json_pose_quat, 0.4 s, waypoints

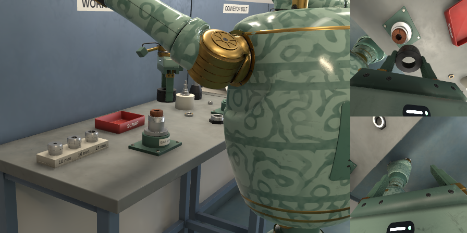R 397 -261 266, 0 0 -100, 0 -100 0, 110. L 443 144 154, -1 0 -100, 95 -32 -1, 59. Base. Camera -648 779 422, 82 -50 -26, -51 -86 4
{"right": {"position": [0.397, -0.261, 0.266], "rotation": [0.000, 1.000, 0.000, -0.001], "gripper": 0.110}, "left": {"position": [0.443, 0.144, 0.154], "rotation": [0.001, -0.814, -0.581, 0.003], "gripper": 0.059}, "base": [0.000, 0.000, 0.000]}

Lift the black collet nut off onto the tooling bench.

{"right": {"rotation": [0.000, 1.000, 0.000, 0.000]}, "left": {"position": [0.473, 0.086, 0.132], "rotation": [-0.005, -0.893, -0.451, 0.003], "gripper": 0.049}}
